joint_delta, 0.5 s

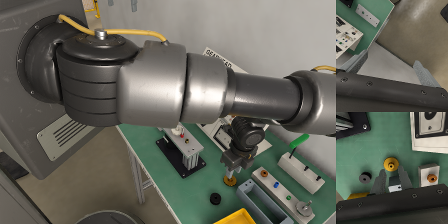R joints 78 57 -123 106 -49 -17 -113, 388 -418 878, 0 0 -100, 92 -40 0, 30. L joints 118 18 -110 81 -84 27 150, 583 188 1256, 0 0 -100, 0 100 0, 110. Torso joints 894. Base. Camera -92 -473 1554, 61 41 -68, 55 -83 0

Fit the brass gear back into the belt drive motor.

R463493519475516493482500 L500500500499500501500500 B500500500
